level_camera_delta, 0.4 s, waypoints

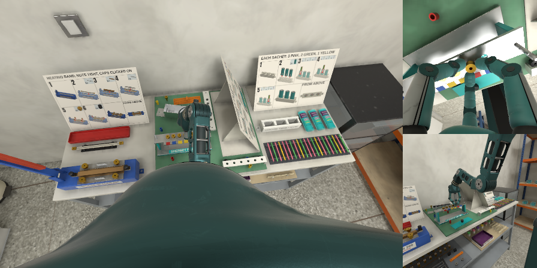R -49 752 404, 2 100 -3, 67 -4 -74, 17, tips 0 -16 152, 16 9 152, -13 8 152. Base. Head -7 62. Camera 874, 0 88 47, 100 0 0

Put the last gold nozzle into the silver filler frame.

R500481500500500500511t500495500i504502500m494503500
